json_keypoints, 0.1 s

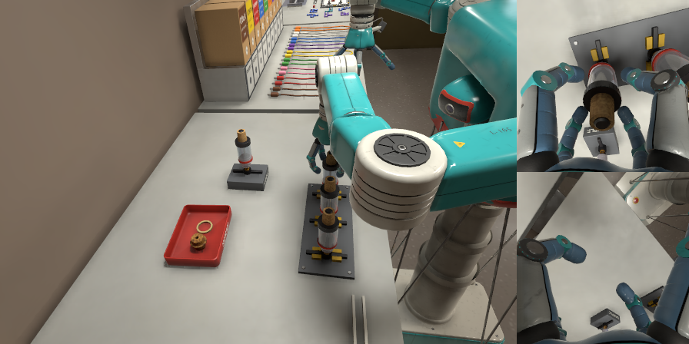R 323 -235 190, 0 0 -100, 4 100 0, 48, tips 0 -31 111, 97 0 108, 0 31 111, -95 0 110. L 396 107 111, -1 0 -100, -51 86 0, 55, tips 0 34 123, 34 0 123, 0 -35 123, -34 0 123. Base. Camera 425 689 564, 19 -76 -63, -98 -16 -10
{"right": {"points": [323.3, -235.2, 309.5, 322.2, -269.4, 189.6, 324.6, -201.5, 189.4], "thumb": [0.0, -30.8, 111.4], "index": [96.6, 0.0, 108.0], "middle": [0.0, 30.6, 111.2], "ring": [-94.9, 0.0, 109.8]}, "left": {"points": [397.0, 107.2, 230.8, 377.1, 139.8, 110.9, 415.2, 74.8, 110.6], "thumb": [0.0, 34.2, 123.1], "index": [34.5, 0.0, 123.2], "middle": [0.0, -34.5, 123.4], "ring": [-34.4, 0.0, 123.3]}, "base": [0.0, 0.0, 0.000]}

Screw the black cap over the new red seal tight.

{"right": {"points": [323.3, -235.2, 309.5, 322.2, -269.5, 189.6, 324.7, -201.4, 189.4], "thumb": [0.0, -31.3, 111.4], "index": [96.6, 0.0, 107.9], "middle": [0.0, 30.7, 111.1], "ring": [-96.9, 0.0, 107.7]}, "left": {"points": [397.1, 106.9, 231.0, 370.1, 133.6, 111.2, 423.2, 80.4, 110.9], "thumb": [0.0, 34.4, 123.1], "index": [34.3, 0.0, 123.4], "middle": [0.0, -34.7, 123.4], "ring": [-34.2, 0.0, 123.6]}, "base": [0.3, 0.0, 0.000]}
